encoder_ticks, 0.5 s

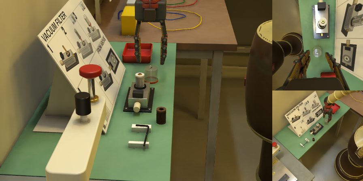R joints -24 11 33 102 0 33 -80, 481 202 86, 0 0 -100, 97 24 0, 60. Torso joints 255. Camera 76 1458 616, 31 -84 -44, -94 -33 -1
1775,2168,2429,3214,2052,2427,1134,60,255

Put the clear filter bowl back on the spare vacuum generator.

1775,2183,2439,3209,2051,2409,1135,55,255
